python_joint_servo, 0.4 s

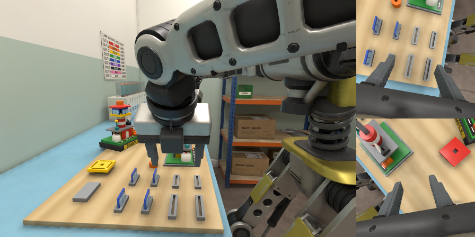R joints 84 70 -90 127 -93 57 -5, 391 -172 121, 24 44 -87, 88 -47 0, 48. L joints 100 74 -107 115 -66 63 -55, 379 230 123, 1 -50 -87, -100 -3 0, 72. Torso joints 380. Base. Camera 349 543 274, 8 -97 -22, -100 -8 0
right.servo_j([1.460, 1.223, -1.570, 2.223, -1.623, 0.990, -0.088])
right.gripper.move(0.048)
left.servo_j([1.746, 1.300, -1.875, 2.015, -1.158, 1.101, -0.965])
left.gripper.move(0.072)
torso.move(0.380)
base.move(0.000, 0.000, 0.000)

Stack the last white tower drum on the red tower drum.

right.servo_j([1.372, 1.387, -1.564, 2.046, -1.442, 0.950, -0.514])
